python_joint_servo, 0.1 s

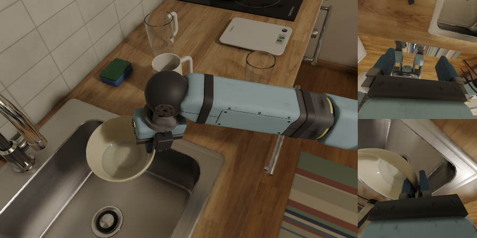R joints 54 58 -44 91 67 -87 70, 662 -491 1004, 29 4 -96, -70 -67 -24, 13. L joints 97 8 -71 85 -85 110 -101, 557 -36 1231, 0 0 -100, 0 -100 0, 94. Torso joints 295. Camera 433 -235 1486, 33 -54 -77, -89 -45 -7
right.servo_j([0.935, 1.019, -0.775, 1.593, 1.174, -1.512, 1.228])
right.gripper.move(0.013)
left.servo_j([1.685, 0.148, -1.243, 1.488, -1.479, 1.922, -1.765])
left.gripper.move(0.094)
torso.move(0.295)

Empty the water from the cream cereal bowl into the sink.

right.servo_j([0.947, 1.033, -0.810, 1.657, 1.036, -1.505, 1.259])
right.gripper.move(0.000)
left.servo_j([1.686, 0.149, -1.243, 1.491, -1.479, 1.922, -1.763])
